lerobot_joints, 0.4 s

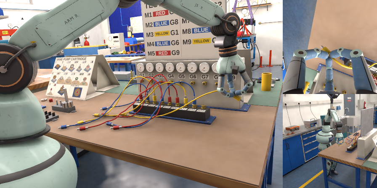R joints 38 48 63 3 54 -122, 516 -419 936, 8 -11 -99, 13 99 -10, 7, tips 0 -13 128, 10 3 132, -10 3 132. Torso joints 280. Base. Camera -315 -592 1179, 80 55 -25, 55 -83 -9
{"j1.pos": 37.6, "j2.pos": 48.3, "j3.pos": 63.5, "j4.pos": 2.9, "j5.pos": 54.5, "j6.pos": -121.6, "grip.pos": 5, "thumb_x.pos": 0.0, "thumb_y.pos": -13.3, "thumb_z.pos": 128.5, "index_x.pos": 10.4, "index_y.pos": 3.4, "index_z.pos": 132.0, "middle_x.pos": -9.7, "middle_y.pos": 3.1, "middle_z.pos": 132.0, "t1.pos": 280.0, "forward.pos": 0.0, "left.pos": 0.0, "turn_left.pos": 0.0}

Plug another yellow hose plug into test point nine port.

{"j1.pos": 40.5, "j2.pos": 49.7, "j3.pos": 55.7, "j4.pos": 18.2, "j5.pos": 67.1, "j6.pos": -121.9, "grip.pos": 0, "thumb_x.pos": 0.0, "thumb_y.pos": -13.2, "thumb_z.pos": 129.0, "index_x.pos": 2.0, "index_y.pos": 1.2, "index_z.pos": 125.9, "middle_x.pos": -1.1, "middle_y.pos": 0.4, "middle_z.pos": 125.8, "t1.pos": 280.0, "forward.pos": 0.0, "left.pos": 0.0, "turn_left.pos": 0.0}
